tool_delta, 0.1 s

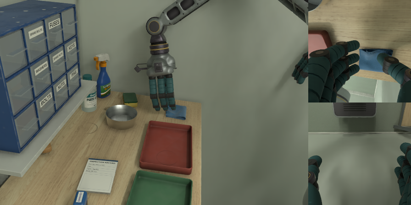R 780 428 1063, 0 100 0, -99 0 15, 202, tips 0 -119 232, 37 116 235, 0 116 235, -37 116 235. L 96 610 1069, 19 95 -24, 20 21 96, 47, tips 0 62 232, 37 -12 234, 0 -13 235, -37 -12 234. Camera 669, 3 49 87, 100 -7 0

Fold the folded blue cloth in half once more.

R500499500500500500500 L476530496483511500499t500501499i500499500m500500500r500499500
